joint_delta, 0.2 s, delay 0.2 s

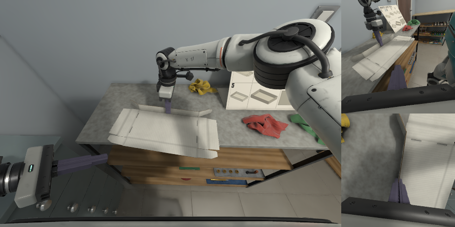R joints 102 -5 -124 54 -57 71 149, 551 11 919, 0 0 -100, -99 17 0, 1. L joints 93 119 -122 140 -52 35 -77, 291 222 967, 42 -76 -50, -87 -48 -1, 0. Torso joints 387. Base. Head 0 49. Camera 148 0 1353, 66 0 -75, 0 -100 0

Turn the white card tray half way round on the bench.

R500500500501500500501540 B500500500 E501500
